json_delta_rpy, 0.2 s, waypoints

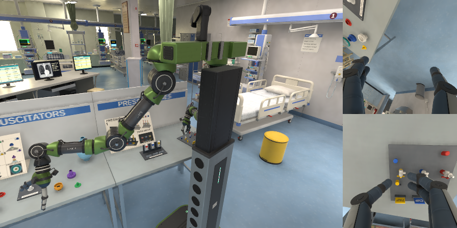R 450 -390 853, 0 1 -100, 11 -99 -1, 32, tips 0 -25 145, 12 24 147, -12 24 147. L 320 819 987, 18 44 -88, -89 -30 -34, 126, tips 0 75 145, 12 -73 147, -12 -73 147. Base. Camera -603 794 1717, 67 -63 -39, -68 -73 2

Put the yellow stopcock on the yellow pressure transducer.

{"right": {"position": {"x": -0.2, "y": -5.5, "z": -16.4}, "rotation": {"roll": -0.7, "pitch": 0.1, "yaw": -0.2}, "thumb": {"thumb_x": 0.0, "thumb_y": -0.1, "thumb_z": 0.0}, "index": {"index_x": 0.0, "index_y": 0.1, "index_z": -0.1}, "middle": {"middle_x": 0.0, "middle_y": -0.1, "middle_z": -0.1}}, "left": {"position": {"x": 0.3, "y": 0.5, "z": 0.1}, "index": {"index_x": 0.0, "index_y": -0.1, "index_z": -0.1}, "middle": {"middle_x": 0.0, "middle_y": -0.1, "middle_z": -0.1}}, "base": {"forward": 0.4, "left": 0.3, "turn_left": 0.0}}
